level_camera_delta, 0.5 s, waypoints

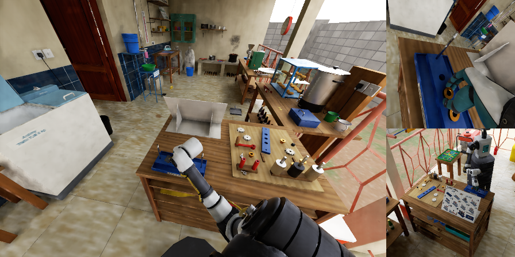R -54 587 450, 2 100 0, -53 1 85, 27, tips 15 25 125, 24 66 126, 6 67 126, -10 43 56, -22 42 51. Base. Head -40 36. Camera 1432, 2 62 79, 100 -3 0

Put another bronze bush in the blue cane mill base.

R499501500500500500513t500495500i500509500m500507500r500498506l501498506 B500500500
